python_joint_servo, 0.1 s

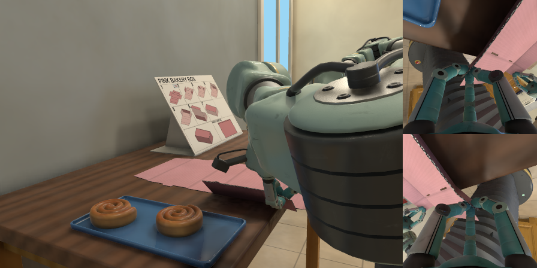R joints 88 61 -106 127 -102 56 16, 372 -159 838, -1 52 -85, -87 -42 -25, 0, tips 0 -5 145, 11 5 145, -3 3 145. L joints 54 59 -62 126 -115 83 5, 377 161 841, -1 -52 -85, 86 -44 26, 0, tips 0 5 145, 10 -6 145, -4 -3 145. Torso joints 305. Base. Camera 224 719 1067, 49 -85 -18, -87 -49 -4
right.servo_j([1.528, 1.057, -1.849, 2.219, -1.775, 0.979, 0.283])
right.gripper.move(0.000)
right.move_thumb(0.000, -0.005, 0.145)
right.move_index(0.011, 0.005, 0.145)
right.move_middle(-0.003, 0.003, 0.145)
left.servo_j([0.947, 1.021, -1.084, 2.200, -2.004, 1.450, 0.091])
left.gripper.move(0.000)
left.move_thumb(0.000, 0.005, 0.145)
left.move_index(0.010, -0.006, 0.145)
left.move_middle(-0.004, -0.003, 0.145)
torso.move(0.305)
base.move(0.000, 0.000, 0.000)

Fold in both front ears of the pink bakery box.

right.servo_j([1.676, 0.853, -1.897, 2.251, -1.952, 1.224, 0.522])
right.gripper.move(0.028)
right.move_thumb(0.000, 0.017, 0.130)
right.move_index(-0.017, -0.009, 0.123)
right.move_middle(0.024, -0.014, 0.120)
left.servo_j([1.171, 0.857, -1.228, 2.246, -2.221, 1.759, 0.253])
left.gripper.move(0.024)
left.move_thumb(0.000, -0.015, 0.132)
left.move_index(-0.014, 0.008, 0.127)
left.move_middle(0.020, 0.012, 0.125)
